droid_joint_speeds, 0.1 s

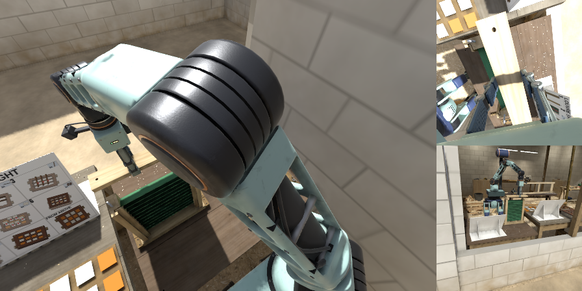R joints -39 32 -21 85 11 65 107, 522 228 439, 0 -1 -100, 100 -1 0, 55. Torso joints 453. Base. Camera 112 182 948, 50 -34 -79, -54 -84 1

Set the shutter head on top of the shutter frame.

[-0.20, -0.36, -0.03, 0.55, -0.09, -0.21, 0.11, 0.67, 0.000, 0.000, 0.000, 0.00]
